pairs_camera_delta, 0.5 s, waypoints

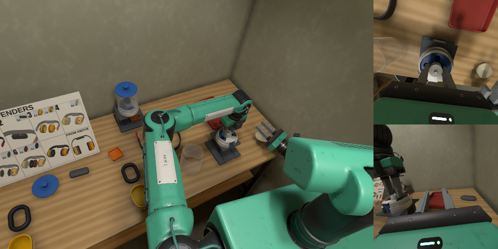R 361 5 1152, -66 -70 26, 71 -49 50, 33. L 193 38 1104, -10 63 77, 87 -32 38, 33. Base. Camera 995, 10 -63 -77

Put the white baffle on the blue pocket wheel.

R: position x=+0 y=+0 z=+0 rotation rx=+0.1 ry=+0.0 rz=-0.2 | L: position x=+0 y=+1 z=+2 grip=+13 | base forward=+0 left=+0 turn_left=-0.1
